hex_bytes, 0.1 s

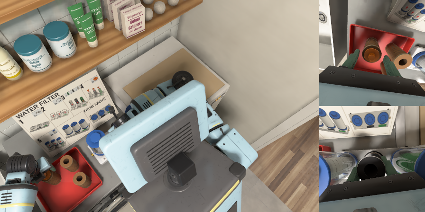R -160 1054 406, -30 92 26, 65 0 76, 55. L -449 1027 169, 0 100 0, 76 0 66, 70. Base. Camera 1164, 5 89 45, 100 -6 0

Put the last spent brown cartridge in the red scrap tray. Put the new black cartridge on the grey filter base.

80080080080080080095F8008008008008008005E2800800800
